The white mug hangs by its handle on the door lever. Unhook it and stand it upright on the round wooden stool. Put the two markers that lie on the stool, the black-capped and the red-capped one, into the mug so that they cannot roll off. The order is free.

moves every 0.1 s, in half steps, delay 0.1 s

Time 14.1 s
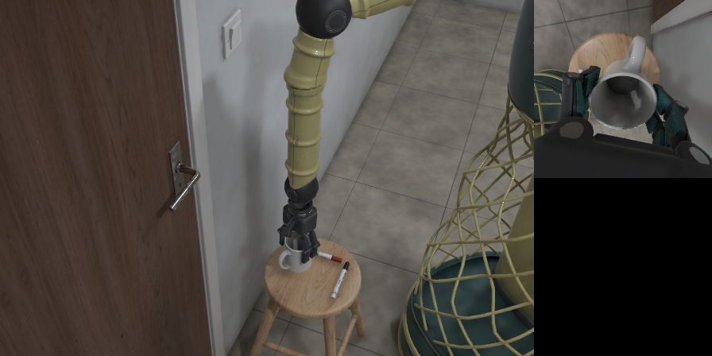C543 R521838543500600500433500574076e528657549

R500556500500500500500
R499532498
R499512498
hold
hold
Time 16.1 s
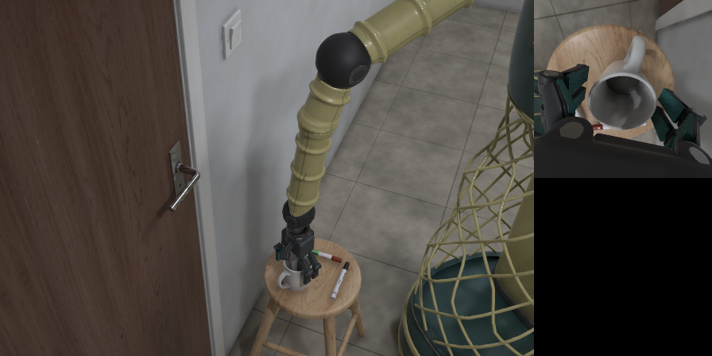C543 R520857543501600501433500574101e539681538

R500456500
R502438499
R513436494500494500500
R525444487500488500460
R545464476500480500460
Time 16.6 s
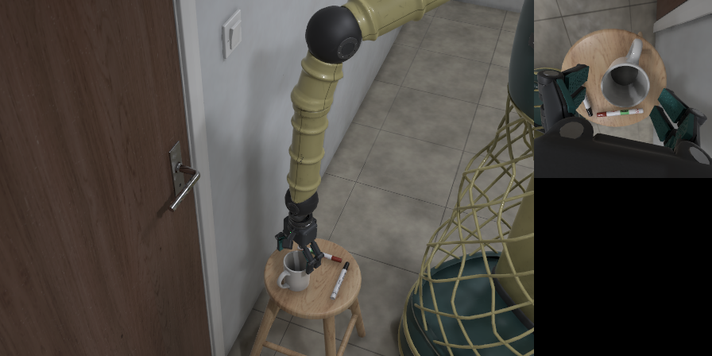C543 R522844542500600501430499572101e533668542

R560486471500472500460
R573502462499466498467e501504497
R577512460497464499500e509518488
R569524461498468501500e514530485
R555536470498474501500
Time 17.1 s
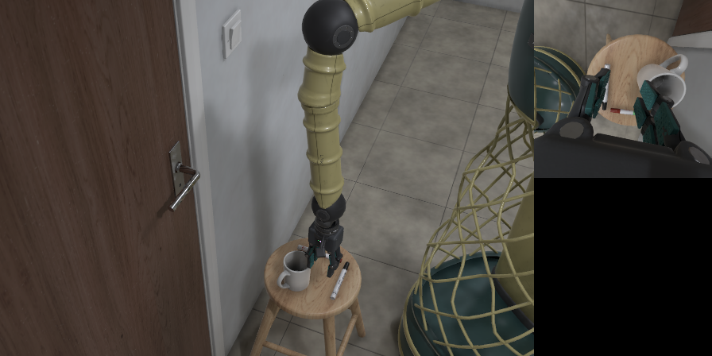C543 R540842533500600500413500549049e531664544

R538552481499482498500
R520558491500490500500
R509548495
R503530497
R501514497
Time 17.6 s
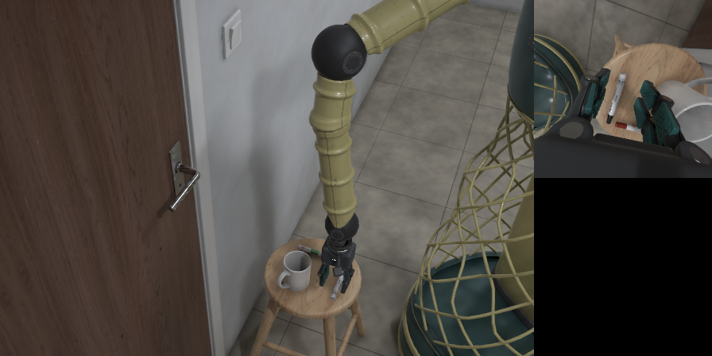C543 R547855529500600500408500539049e536677540

R502504499
hold
hold
R500510500500500500488
R500522500
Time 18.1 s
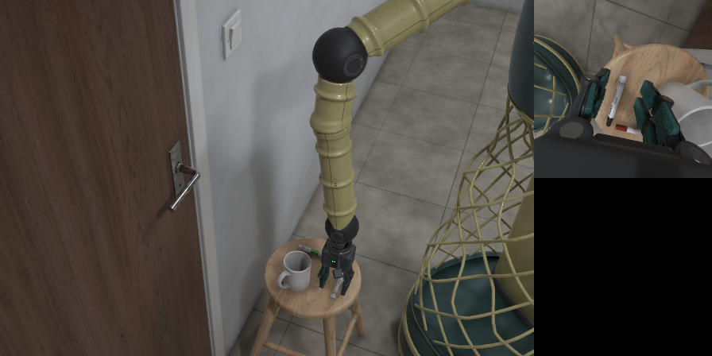C543 R547856529500600500408500539049e537679540

R500538500
R500548500
R502548499
R499536498
R498522501
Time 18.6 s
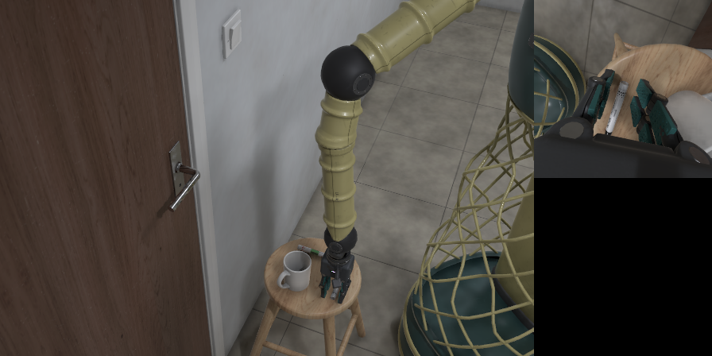C543 R547867529500600500408500539037e542689538

R503512501
R500504500
R500502500
R500500500500500500462
hold
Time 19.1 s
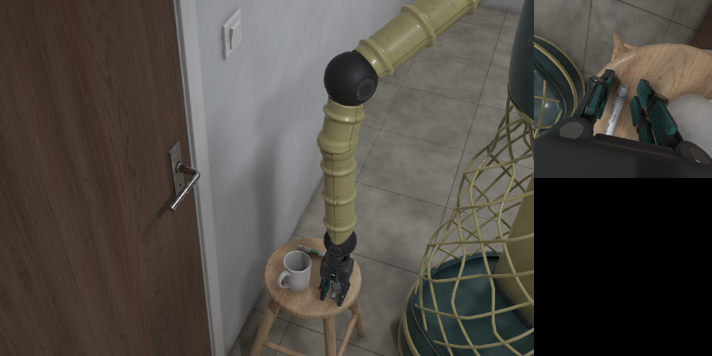C543 R547870529500600500408500539037e544692538

hold
hold
Re501498497
R500492500
R499480503499502503500
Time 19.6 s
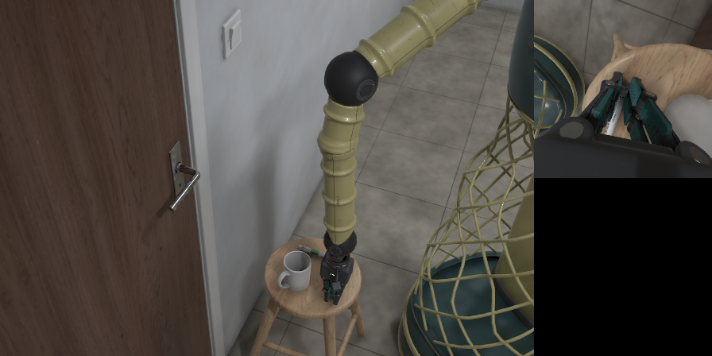C543 R547870529500600500408500539014e544692538

R493466505498508507500e463472545
R489454506495512510500e451466566
R484446510493518515500e444466594
R478442510492524520500e444474613
R476440510491526524500e453480609
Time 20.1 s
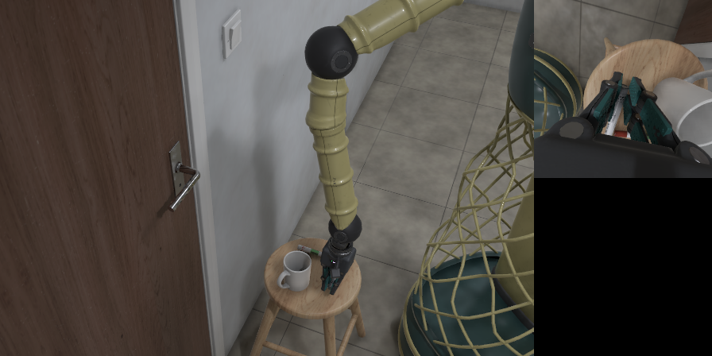C543 R544858531489599497413492549014e534685552

R476442510490528525500e465486595
R477442512490528525500
R477444514490528527500
R477444514490528527500
R477444512490528527500
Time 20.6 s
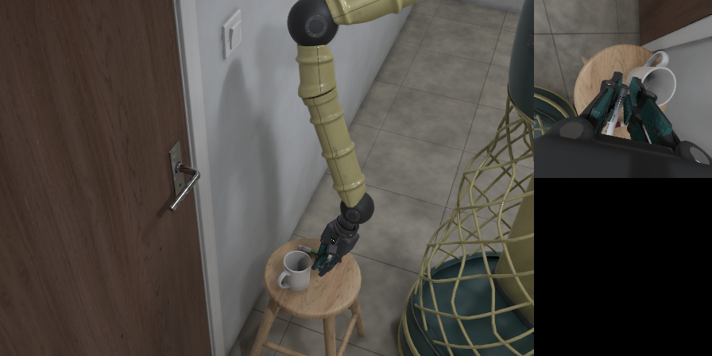C543 R537842534466594495433479571014e524680575

R477444512492528526500
R477444514492528526500
R477444514492528526500
R477446514490528527500
R477450514490528527500
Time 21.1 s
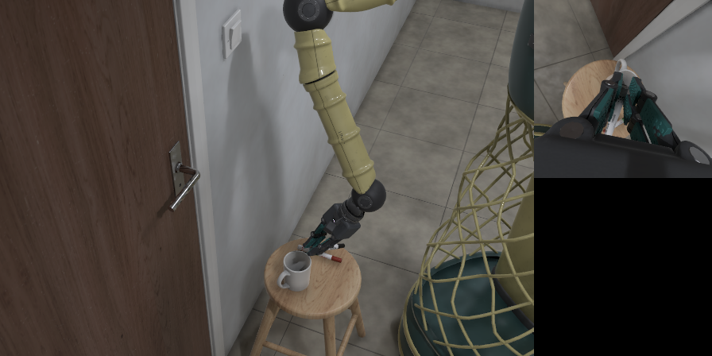C543 R531826537444583499459474587014e522677587

R476458517492528526500
R476470517492528526500
R474482517492530526500
R474492517492530526500
R476496517492528526500
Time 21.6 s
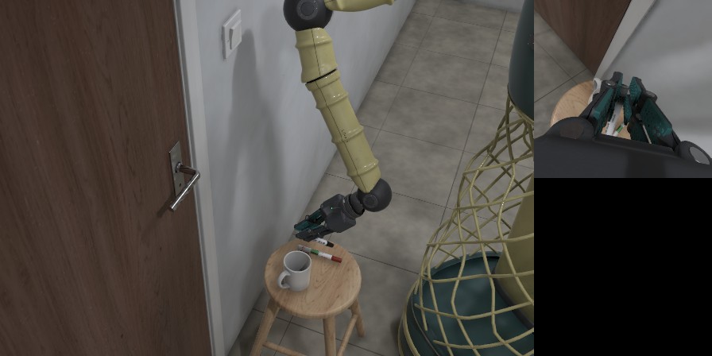C543 R524817541427568510490476596014e522680591

R474498517493528528500
R476498517492528526500
R474498517492528526500
R474498517492528526500e512524479
R476496517492528526500e510514463
